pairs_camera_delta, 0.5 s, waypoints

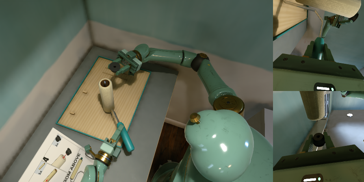R -91 -92 771, -59 45 -67, 75 62 -23, 35. L -66 164 794, 46 -74 49, 5 -53 -84, 31. Base. Camera 911, 5 -53 -84

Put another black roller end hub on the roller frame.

R: position x=-3 y=+0 z=-7 rotation rx=-4.7 ry=+1.7 rz=-3.0 grip=-10 | L: position x=+0 y=+0 z=+0 rotation rx=-0.3 ry=+0.2 rz=-0.1 grip=-10
